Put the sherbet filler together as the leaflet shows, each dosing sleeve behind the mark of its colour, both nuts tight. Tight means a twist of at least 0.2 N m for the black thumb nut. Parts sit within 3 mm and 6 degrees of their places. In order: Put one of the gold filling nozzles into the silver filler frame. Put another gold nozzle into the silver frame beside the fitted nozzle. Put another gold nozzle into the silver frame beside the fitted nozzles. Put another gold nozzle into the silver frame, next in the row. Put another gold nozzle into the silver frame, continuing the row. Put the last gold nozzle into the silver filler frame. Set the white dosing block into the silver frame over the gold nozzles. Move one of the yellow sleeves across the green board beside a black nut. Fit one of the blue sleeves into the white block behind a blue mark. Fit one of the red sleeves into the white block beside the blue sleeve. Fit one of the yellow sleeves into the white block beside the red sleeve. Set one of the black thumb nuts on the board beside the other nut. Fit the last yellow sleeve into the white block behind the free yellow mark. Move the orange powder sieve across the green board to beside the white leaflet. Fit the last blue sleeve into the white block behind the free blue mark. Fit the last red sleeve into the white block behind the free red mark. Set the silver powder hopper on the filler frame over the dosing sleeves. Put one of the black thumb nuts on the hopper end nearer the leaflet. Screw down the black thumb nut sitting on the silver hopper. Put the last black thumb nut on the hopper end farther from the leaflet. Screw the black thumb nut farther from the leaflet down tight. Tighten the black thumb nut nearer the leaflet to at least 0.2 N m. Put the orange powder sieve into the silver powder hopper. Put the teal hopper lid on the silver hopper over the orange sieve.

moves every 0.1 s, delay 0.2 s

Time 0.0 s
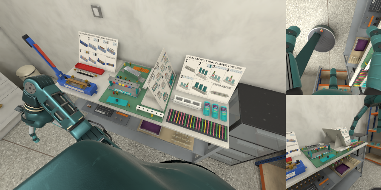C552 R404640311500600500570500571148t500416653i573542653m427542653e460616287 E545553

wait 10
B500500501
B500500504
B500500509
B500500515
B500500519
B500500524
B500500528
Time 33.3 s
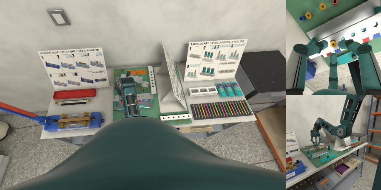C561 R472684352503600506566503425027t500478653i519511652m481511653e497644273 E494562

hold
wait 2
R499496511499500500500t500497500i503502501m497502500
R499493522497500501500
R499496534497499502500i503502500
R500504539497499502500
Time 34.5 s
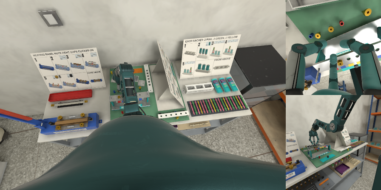C561 R469687368501600500569499427034t500475653i522513652m478513653e493635292 E493562

R500521503
R500512500
R500504500500499500500
hold
hold
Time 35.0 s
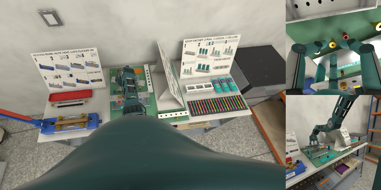C561 R469701374500600500569500427034t500475653i522513652m478513653e493631298 E493562

R499505499500501500500
R498510499
R498513500
R499511501
R500507500
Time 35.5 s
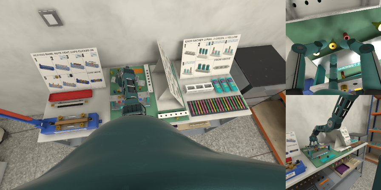C561 R469703374500600500569499427034t500475653i522513652m478513653e493631298 E493562

hold
hold
Rt500504500i498499500m503498500
Rt500506500i496498500m505497500
hold
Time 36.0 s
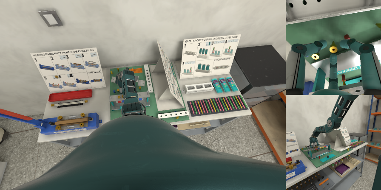C561 R469706374500600500569500427034t500475653i522513652m478513653e492630299 E493562

Rt500506500i496498500m505497500
Rt500506500i496498500m505497500
Rt500506500i496498500m505497500
Rt500506499i496498500m505497499
Rt500506500i496498500m505497500
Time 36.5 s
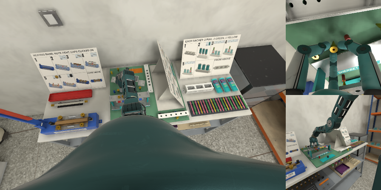C561 R469706374500600500569500427019t500484653i517510652m485509653e492630299 E493562

Rt500503499i497498499m504498498
Rt500506497i491495495m509495495
Rt500509494i486492492m514492491
Rt500510494i486492491m515492491
Ri486492492
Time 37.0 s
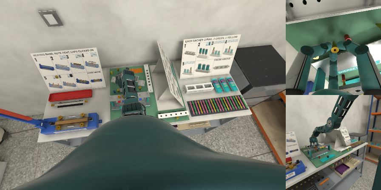C561 R469706374500600500569499427013t500488653i515509653m487507653e492630299 E493562

hold
Rm514493492
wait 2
R500490500
R500479500
R502468497
